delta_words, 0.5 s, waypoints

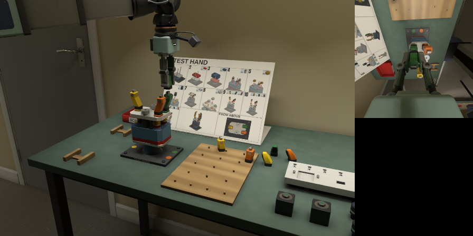R -34 208 892, 0 100 -1, -45 0 -89, 21. Base. Camera 456, -1 35 94, 100 2 0

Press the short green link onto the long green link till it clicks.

R left 1 down 13 near 1 tipaway 0 close 21 B500500500
